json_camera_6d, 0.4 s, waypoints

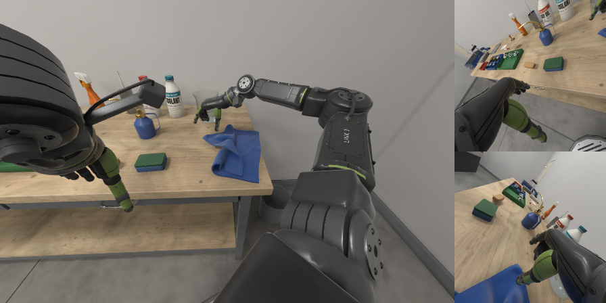R -87 -115 636, -31 71 63, -94 -34 -8, 55, tips 15 2 126, 18 94 127, 5 49 102, -10 51 106, -25 59 104. L -210 64 284, 0 78 63, 73 43 -53, 96, tips 15 12 123, 21 -106 124, 4 -106 125, -13 -107 122, -28 -104 102. Head -47 39. Camera 394, 0 -78 -63
{"right": {"position": [-0.087, -0.115, 0.636], "rotation": [-0.162, 0.618, -0.769, -0.937, -0.341, -0.077], "gripper": 0.055, "thumb": [0.015, 0.002, 0.126], "index": [0.018, 0.094, 0.127], "middle": [0.005, 0.049, 0.102], "ring": [-0.010, 0.051, 0.106], "little": [-0.025, 0.059, 0.104]}, "left": {"position": [-0.210, 0.064, 0.284], "rotation": [0.680, -0.460, 0.571, 0.733, 0.426, -0.530], "gripper": 0.096, "thumb": [0.015, 0.012, 0.123], "index": [0.021, -0.106, 0.124], "middle": [0.004, -0.106, 0.125], "ring": [-0.013, -0.107, 0.122], "little": [-0.028, -0.104, 0.102]}, "head": [-0.823, 0.678]}

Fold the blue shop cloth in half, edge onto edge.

{"right": {"position": [-0.087, -0.115, 0.636], "rotation": [-0.162, 0.618, -0.769, -0.937, -0.341, -0.077], "gripper": 0.071, "thumb": [0.015, -0.012, 0.123], "index": [0.015, 0.106, 0.124], "middle": [0.006, 0.044, 0.075], "ring": [-0.010, 0.040, 0.067], "little": [-0.020, 0.038, 0.060]}, "left": {"position": [-0.210, 0.064, 0.284], "rotation": [0.680, -0.461, 0.570, 0.733, 0.427, -0.529], "gripper": 0.096, "thumb": [0.015, 0.012, 0.123], "index": [0.021, -0.106, 0.124], "middle": [0.004, -0.106, 0.125], "ring": [-0.013, -0.107, 0.122], "little": [-0.028, -0.104, 0.102]}, "head": [-0.822, 0.677]}
